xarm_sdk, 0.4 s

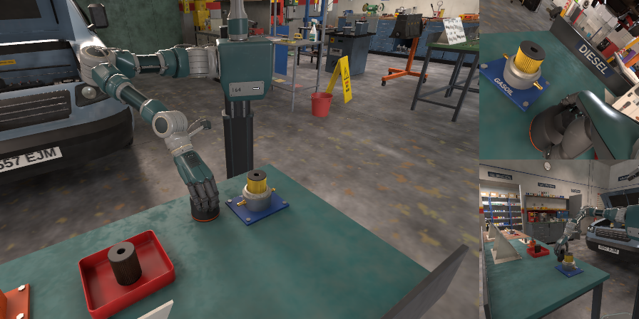R 528 -164 54, 0 0 -100, 82 57 0, 74, tips 15 4 125, 21 93 126, 4 93 125, -13 90 122, -28 90 109. Base. Camera 1160 -119 531, -86 8 -50, 11 99 -3
arm.set_servo_cartesian([528.5, -164.0, 53.8, -179.9, 0.1, 124.5])
arm.set_gripper_position(659)
arm.move_thumb(15.5, 3.8, 125.0)
arm.move_index(21.1, 93.3, 126.2)
arm.move_middle(3.9, 93.1, 125.2)
arm.move_ring(-12.7, 89.9, 121.6)
arm.move_little(-27.6, 90.1, 108.9)
base.move(0.0, 0.0, 0.0)

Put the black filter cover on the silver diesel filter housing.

arm.set_servo_cartesian([528.2, -163.1, 68.3, -179.9, 0.0, 125.3])
arm.set_gripper_position(517)
arm.move_thumb(17.4, 40.2, 120.4)
arm.move_index(20.1, 71.4, 125.1)
arm.move_middle(3.9, 80.2, 124.2)
arm.move_ring(-12.7, 89.7, 121.7)
arm.move_little(-26.6, 90.3, 108.8)
